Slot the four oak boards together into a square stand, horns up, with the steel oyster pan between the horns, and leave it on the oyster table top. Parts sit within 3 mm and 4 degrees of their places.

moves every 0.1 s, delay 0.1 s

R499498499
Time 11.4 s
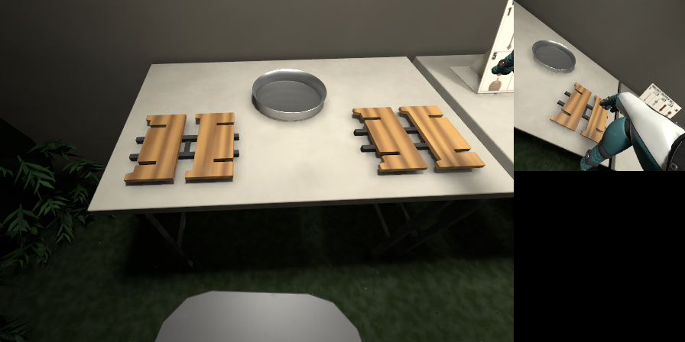C554 R603555329500600500502500600096t515488623i521606624m504606625r487607622l472604602e614573262 E502548

R499496499
R499491499e500493498
R498483499e499487499
R498476498501500500500e498480498
R498473498e496480502
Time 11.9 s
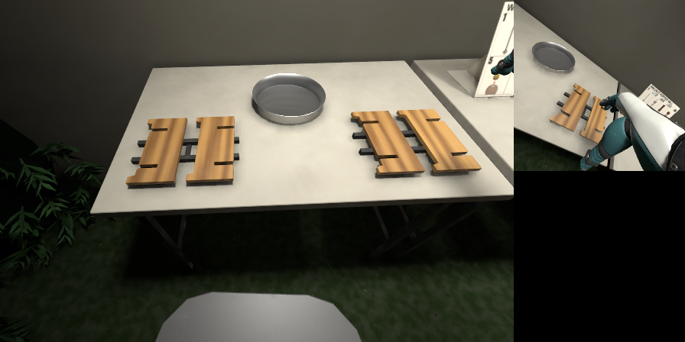C553 R603554330500600500502500600096t515488623i521606624m504606625r487607622l472604602e613573264 E502548

R499471499e497478502
R499470499501500500500e498475498
R498469498e501473494
R498468496501500499500e502472493
R498467496501500499500e502472493
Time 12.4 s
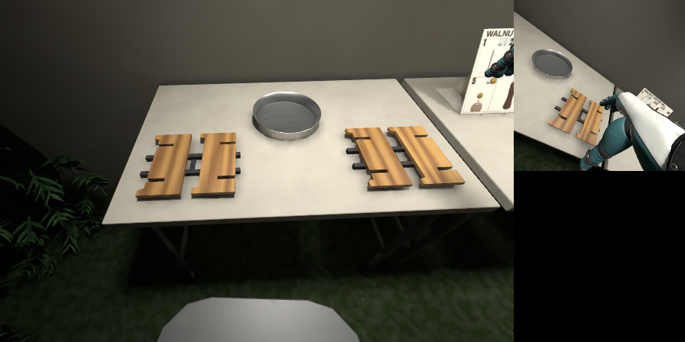C551 R603553333500600502502498600096t515488623i521606624m504606625r487607622l472604602e612574269 E502548

R498467496501500499500e502472494
R498466497501500500500e502471494
R498469497e503472494
R499469498e503472494
R499470498500500500500e503473494
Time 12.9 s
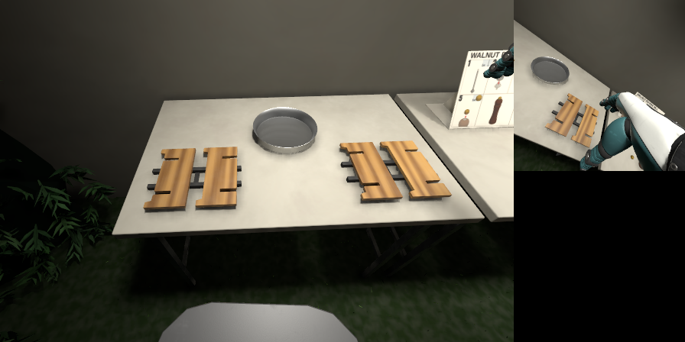C550 R603552335500600504502496600096t515488623i521606624m504606625r487607622l472604602e612574271 E502548

R499468498e503472495
R498470498501500499500e503473495
R498474499e502475494
R498481500e505478490
R498488500
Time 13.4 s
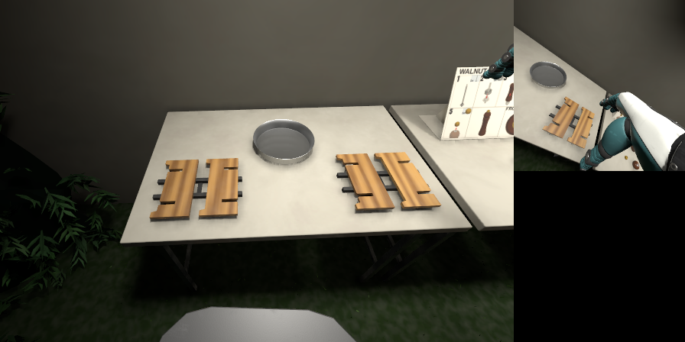C549 R604552336500600505502495600096t515488623i521606624m504606625r487607622l472604602e612574272 E502548

Re504493492
hold
hold
hold
hold
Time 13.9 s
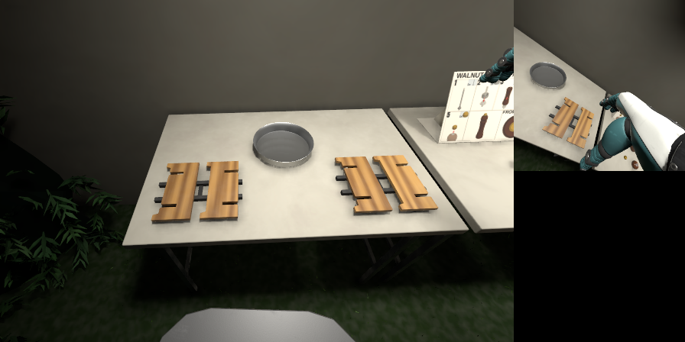C549 R604553336500600505502495600096t515488623i521606624m504606625r487607622l472604602e612574270 E502548

hold
B501502506
B502505518
B503510534
B505515548
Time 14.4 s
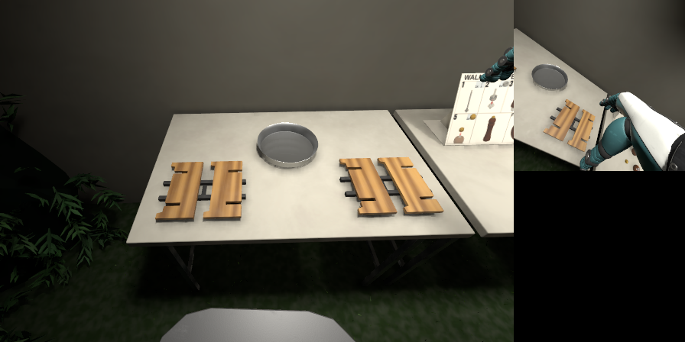C549 R603552336500600506502494600096t515488623i521606624m504606625r487607622l472604602e611574271 E502548

B506518560
B507521569
B507523575
B507523576
B507523576
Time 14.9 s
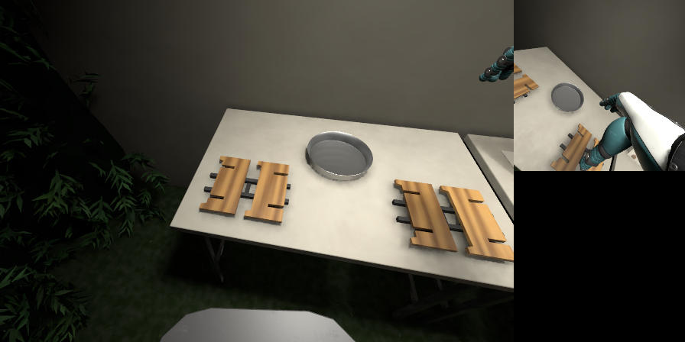C549 R603552336500600505502495600096t515488623i521606624m504606625r487607622l472604602e612574270 E502548

B507521571
B506519563
R499498499 B505515551
B504512538
B502506522
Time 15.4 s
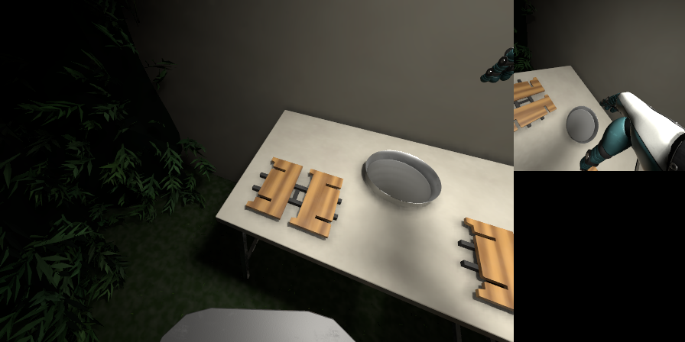C549 R604552335500600505502495600096t515488623i521606624m504606625r487607622l472604602e613574269 E502548

hold
hold
hold
hold
R495497501500500500500
